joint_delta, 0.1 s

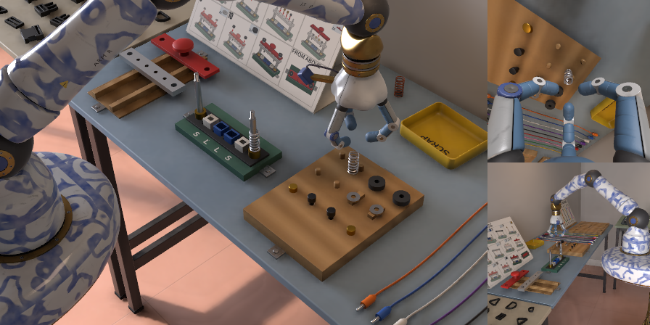R joints 21 48 -1 72 1 59 -22, 592 -211 106, 0 0 -100, 100 -1 0, 33, tips 0 -25 133, 21 12 132, -21 12 132. Torso joints 534. Base. Camera -204 -871 988, 47 57 -67, 74 -67 -5

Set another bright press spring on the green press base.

R500502499509499484500501t500500499i500500500m500500500 B500500500
